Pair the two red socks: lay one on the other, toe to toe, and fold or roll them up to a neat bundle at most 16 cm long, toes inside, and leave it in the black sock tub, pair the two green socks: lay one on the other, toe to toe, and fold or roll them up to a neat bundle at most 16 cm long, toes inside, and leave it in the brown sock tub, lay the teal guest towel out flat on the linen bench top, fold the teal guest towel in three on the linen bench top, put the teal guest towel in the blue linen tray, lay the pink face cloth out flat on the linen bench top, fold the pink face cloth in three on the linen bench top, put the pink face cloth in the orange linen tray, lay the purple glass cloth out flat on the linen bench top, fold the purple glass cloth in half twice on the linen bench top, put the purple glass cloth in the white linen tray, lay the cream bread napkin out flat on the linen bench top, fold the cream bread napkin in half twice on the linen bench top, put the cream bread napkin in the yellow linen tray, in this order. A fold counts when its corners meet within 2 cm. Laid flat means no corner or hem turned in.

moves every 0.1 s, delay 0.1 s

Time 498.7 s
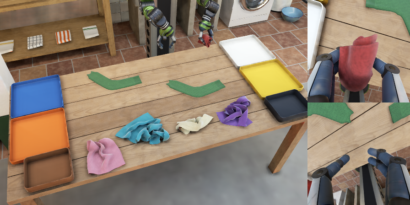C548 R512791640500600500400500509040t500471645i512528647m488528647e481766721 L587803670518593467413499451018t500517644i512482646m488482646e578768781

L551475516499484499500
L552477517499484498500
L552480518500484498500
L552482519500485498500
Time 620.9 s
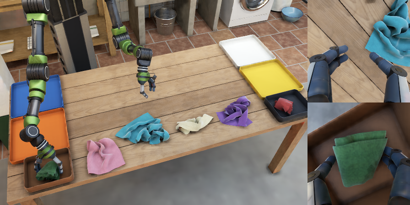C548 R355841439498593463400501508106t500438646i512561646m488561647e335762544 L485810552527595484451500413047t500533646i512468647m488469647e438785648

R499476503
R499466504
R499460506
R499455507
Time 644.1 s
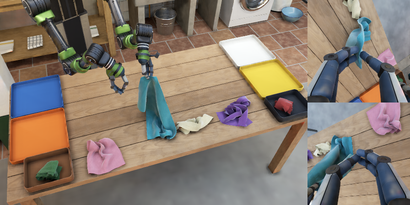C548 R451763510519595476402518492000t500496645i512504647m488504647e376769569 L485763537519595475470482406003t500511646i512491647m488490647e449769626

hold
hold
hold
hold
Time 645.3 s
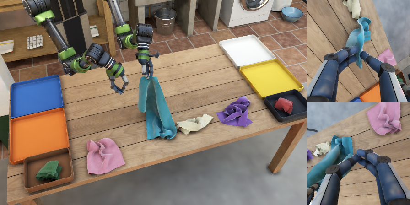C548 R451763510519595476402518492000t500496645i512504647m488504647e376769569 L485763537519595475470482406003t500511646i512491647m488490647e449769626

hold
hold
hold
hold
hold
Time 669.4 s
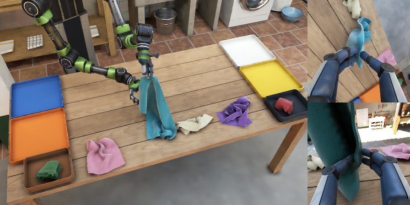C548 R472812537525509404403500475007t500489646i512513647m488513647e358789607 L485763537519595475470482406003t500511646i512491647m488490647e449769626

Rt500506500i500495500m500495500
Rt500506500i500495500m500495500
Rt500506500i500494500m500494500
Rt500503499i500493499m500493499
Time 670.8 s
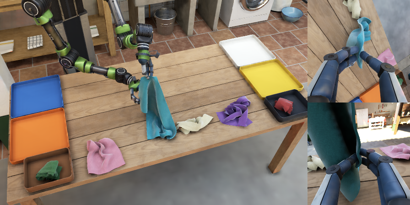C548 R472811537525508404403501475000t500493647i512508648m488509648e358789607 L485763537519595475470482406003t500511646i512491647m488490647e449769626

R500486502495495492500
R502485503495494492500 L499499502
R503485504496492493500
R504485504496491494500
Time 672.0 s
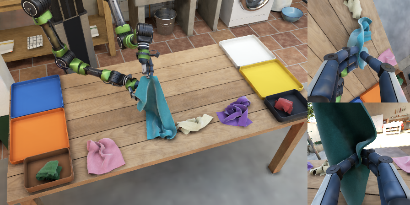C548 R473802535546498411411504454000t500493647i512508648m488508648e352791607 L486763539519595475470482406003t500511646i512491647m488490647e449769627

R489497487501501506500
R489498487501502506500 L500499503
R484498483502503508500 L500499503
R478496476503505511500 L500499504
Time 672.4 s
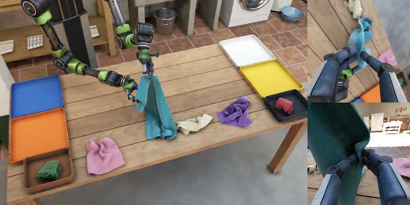C548 R470802530546502411411498454000t500493647i512508648m488508648e350791606 L486763539519595475470482406003t500511646i512491647m488490647e449769627

R471492469504505513500 L500499504
R468486467503503513500 L501499505
R470479470502499512500 L501499505
R475471477500494511500 L501499505
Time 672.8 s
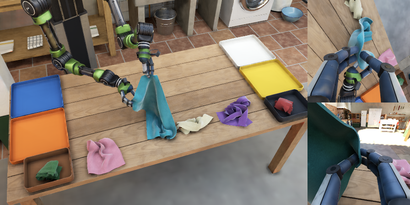C548 R461799520541511409410487458000t500494647i512508648m488508648e347792606 L486763540519595475470482406003t500511646i512491647m488490647e449770628

R480466485498488510500 L500499506
R483462494496484510500 L501499506
R484463500496482511500 L501499507
R485468504498482512500 L501498507
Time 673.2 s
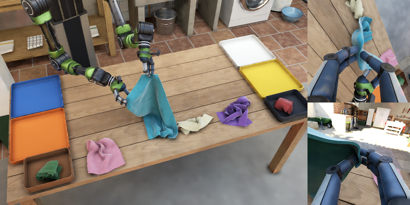C548 R455789515550515415418476447000t500494647i512508648m488508648e344792605 L487763542519595475470482406003t500511646i512491647m488490647e449770628

R487469505499484514500 L501499507
R490465503499485515500 L501499507
R493459500498487515500 L501500507
R494454497497488516500 L501500507
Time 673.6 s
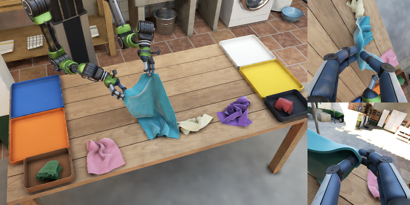C548 R451779517562522425434464434000t500494647i512508648m488508648e345792603 L487763544519595475470482407003t500511646i512491647m488490647e450771629

R494456497497489515500 L501500507
R493463497497492513500 L501499506
R494475498498495509500
R495486499
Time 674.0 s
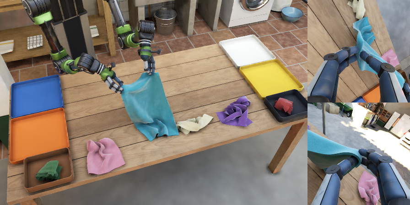C548 R450766515567529431448452429000t500494647i512508648m488508648e352789594 L488763545519595475470482407003t500511646i512491647m488490647e450772631

R497494500499499503500 L500499502
hold
hold
hold
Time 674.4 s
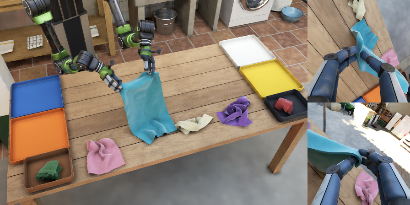C548 R449764515567531432451450429000t500493647i512508648m488508648e354788591 L488763546519595475470482406003t500511646i512491647m488490647e450772631

hold
hold
R500499502
hold
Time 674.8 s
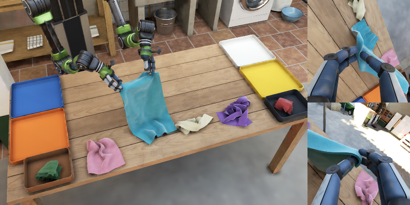C548 R449764515567531432451449429000t500493647i512508648m488508648e354788591 L488763546519595475470482406003t500511646i512491647m488490647e450772631

hold
hold
hold
hold
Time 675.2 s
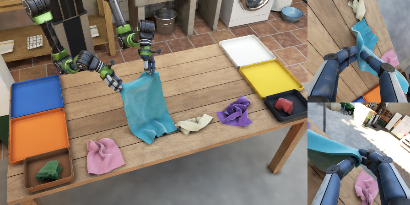C548 R449764515566531432451449429000t500493647i512508648m488508648e354788591 L488763546519595475470482406003t500511646i512491647m488490647e450772631

hold
hold
hold
hold
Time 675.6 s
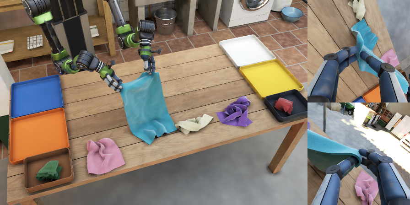C548 R449764515566531432451449429000t500493647i512508648m488508648e354788591 L488763546519595475470482406003t500511646i512491647m488490647e450772631

hold
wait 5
R499498501 L499497501
R499493501e501493499 L499493501e501493499
R499485501e501486499 L499485501e501485499
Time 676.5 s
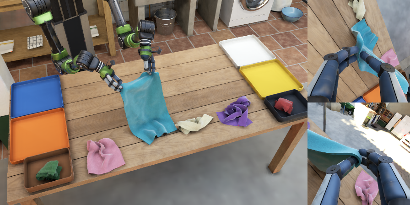C548 R449764515566531432451449429000t500493647i512508648m488508648e354788591 L488763546519595475470482406003t500511646i512491647m488490647e450772631

R499476501e501478498 L499476501e501477498
R499469501e503473497 L499469501e502471497
R499467501e503471497 L499467502e502469497
R500467501e502470497 L500467502e502469497
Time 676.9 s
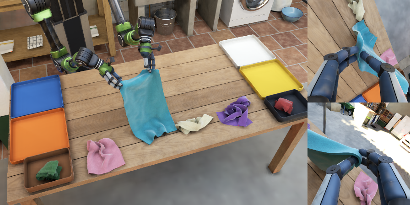C548 R449758515567531432451449429000t500493647i512508648m488508648e355782591 L488757546519595475470482406003t500511646i512491647m488490647e450766630

R500469501e501471498 L500470501e501470499
R500471501e500471499 L500471501e501471499
R499471501e500471499 L499471501e500471499
R499471501e500471499 L499471501e500471499
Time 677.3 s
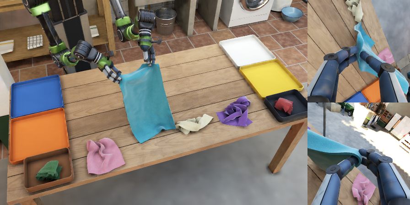C548 R449748515567531432451449429000t500493647i512508648m488508648e355773590 L488747546519595475470482406003t500511646i512491647m488490647e450756630

R499471501e500471499 L499471501e500471499
R499471501e500471499 L499472501e500471499
R499475501e499472501 L499475502e500472501
R499481501e498476502 L499481502e499477502
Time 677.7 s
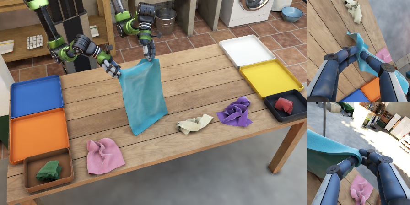C548 R449738515567531432451449429000t500493647i512508648m488508648e355764591 L488738546519595475470482406003t500511646i512491647m488490647e450747630

hold
hold
L500497501
hold
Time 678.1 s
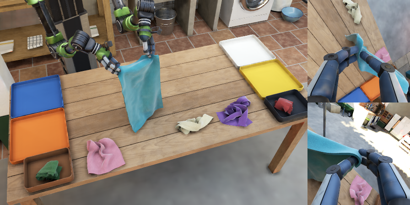C548 R449734515566531432451449429000t500493647i512508648m488508648e354758591 L488733546519595475470482406003t500511646i512491647m488490647e450742631

hold
hold
hold
hold
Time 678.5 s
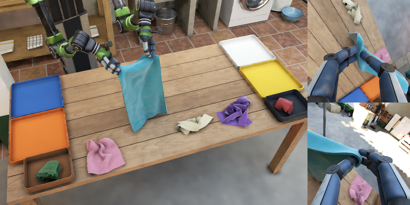C548 R449734515566531432451449429000t500493647i512508648m488508648e354758591 L488733546519595475470482406003t500511646i512491647m488490647e450742631

L499499501
hold
hold
hold
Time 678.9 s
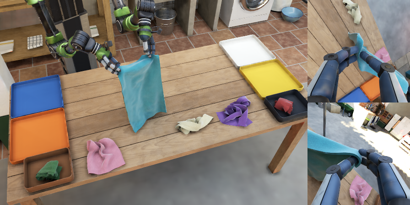C548 R449734515567531432451449429000t500493647i512508648m488508648e354758591 L488733546519595475470482406003t500511646i512491647m488490647e450742631

hold
hold
hold
hold
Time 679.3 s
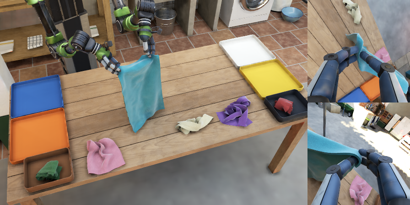C548 R449734515566531432451449429000t500493647i512508648m488508648e354758591 L488733546519595475470482406003t500511646i512491647m488490647e450742631

hold
hold
hold
hold
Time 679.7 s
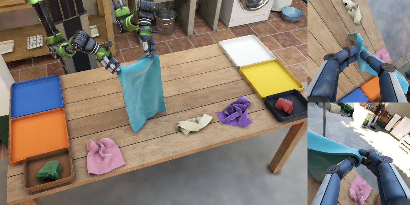C548 R449734515566531432451449429000t500493647i512508648m488508648e354758591 L488733546519595475470482406003t500511646i512491647m488490647e450742631

hold
hold
R495505508500501501500 L495505508500499500500
R491512515501502503500 L491513515
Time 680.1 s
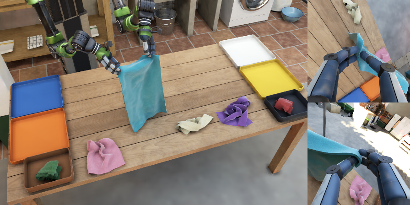C548 R449734515566531432451449429000t500493647i512508648m488508648e354758591 L488733546519595475470482406003t500511646i512491647m488490647e450742631

R485521524501503505500 L486522523501499501500
R481526530501503506500 L482528529501498501500
R479530533501503507500 L480532532501498502500
R478533534501503507500 L479534532501498502500
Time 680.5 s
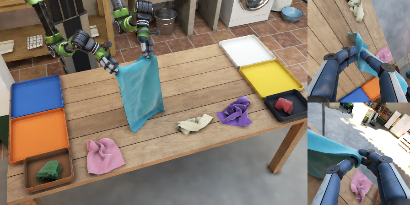C548 R445740521563534431451448430000t500493647i512508648m488508648e350760597 L485739551519595476471482406003t500511646i512491647m488490647e446747636

R478534533502503508500 L479536531501498502500
R479536532502502508500 L479537529502498502500
R480537531502501508500 L480537528503498502500
R480538530503500508500 L480537527504498503500
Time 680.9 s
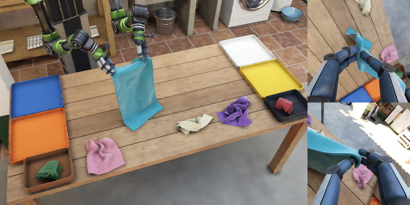C548 R438751531558541429454445430000t500494647i512508648m488508648e341763606 L478750561518596477474482405003t500511646i512491647m488490647e439755648

R480539529503499509500 L481537527504499503500
R480540528503498509500 L481538526504499503500
R480540528503498509500 L481538526504499503500
R479540528503498508500 L481538526503498503500
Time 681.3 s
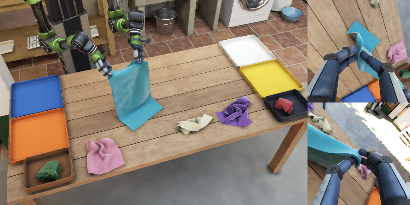C548 R432764540554548431459443429000t500494647i512508648m488508648e332763614 L472763569515597482476486404003t500511646i512491647m488490647e432760659

R478539528503498508500 L480537527503498503500
R477539529503497508500 L480537528503498503500
R476537530503497507500 L479537528503498502500
R475536530503497507500 L478537528502498502500
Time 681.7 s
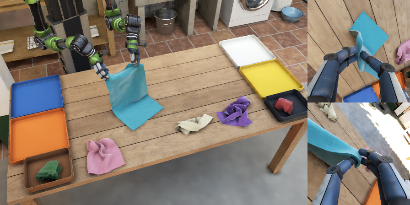C548 R425777549551555434466442426000t500494647i512508648m488508648e323763620 L465775578512598485478488403003t500511646i512491647m488489647e426762670

R476534531502497507500 L477537529502498502500
R477533531502496506500 L476538529502498503500
R478533531502496506500 L476538529502498503500
R479534530502496506500 L477539528502498503500
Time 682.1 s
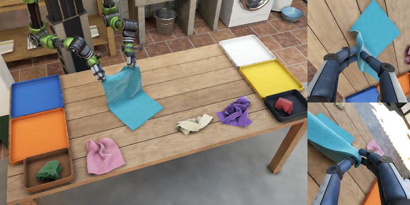C548 R418788559549560437474441423000t500494647i512508648m488508648e314761626 L458787586510599488481490402003t500511646i512491647m488489647e419763682

R480536529502497506500 L479539527502498503500
R480538528503497506500 L480539525503498503500
R479539527503497507500 L481539525503498503500
R479540526503497507500 L481539524503498502500
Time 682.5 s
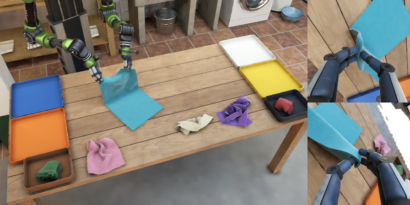C548 R411800568547565440480442421000t500494647i512508648m488508648e305758628 L451800595506599491483492402003t500511646i512491647m488489647e414763693

R478541526503497507500 L482540525503498502500
R479540526503497507500 L482539525503498502500
R478540526503496507500 L481540526503498502500
R479540526503496507500 L480540526502498502500
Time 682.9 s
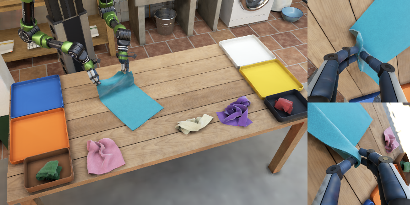C548 R404813576544570444487443419000t500494647i512508648m488508648e299756629 L445813602504600494485495401003t500511646i512491647m488489647e410761702

R478539527503495507500 L480541527502498502500
R479538528504495507500 L480540527502499502500
R478536528504496507500 L479540528502499502500
R478534527504496507500 L480539528502499501500
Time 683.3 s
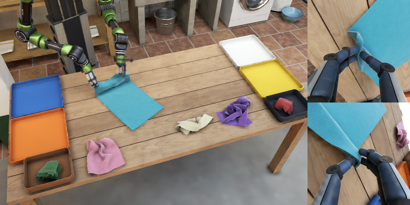C548 R397826585541575448496445417000t500494647i512508648m488507648e295755627 L439826611502600497487497401003t500510646i512491647m488489647e408759709

R481528522504497506500 L482533523502499501500
R486522517503497505500 L487526518
R491513511 L492516511
R496507506
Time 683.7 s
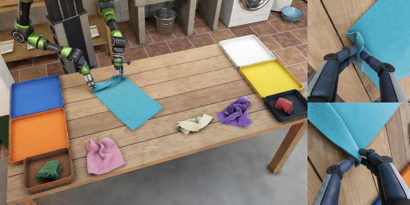C548 R391836592537580453503448415000t500494647i512508648m488507648e292754625 L433837618501600499488499401003t500510646i512491647m488489647e408757715

R499502503501500501500
hold
R500500500
hold
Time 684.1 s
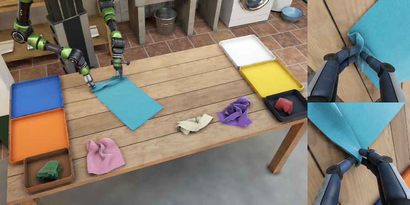C548 R390838594536581454504449414000t500494647i512508648m488507648e292754624 L432839620500600499488500401003t500510646i512491647m488489647e408757716

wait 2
L500500499
hold
R501500500
hold
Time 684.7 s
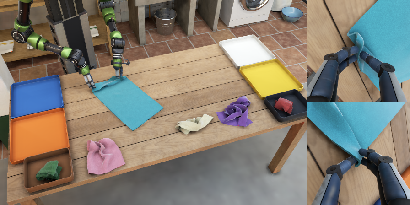C548 R390838594536581454504449414000t500494647i512508648m488507648e292754624 L432839619500600499489500401003t500510646i512491647m488489647e408757715

R500500500
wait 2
R500500500 B496500500
B485499500
B472498500
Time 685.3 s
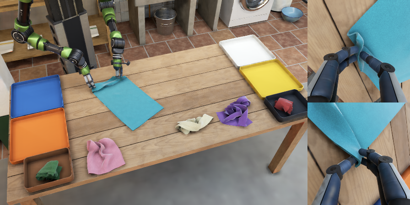C548 R390838594536581454504449414000t500494647i512508648m488507648e292754625 L432839620500600500488500401003t500510646i512491647m488489647e408757716

B467497500
R496498504499500499500 B474498500
hold
hold
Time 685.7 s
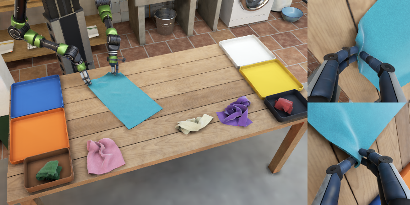C548 R381837604537581454504449414000t500493647i512508648m488507648e283754633 L422839630501600499488499401003t500510646i512491647m488489647e400757725

hold
R504502495 L504502496 B500500500
hold
hold
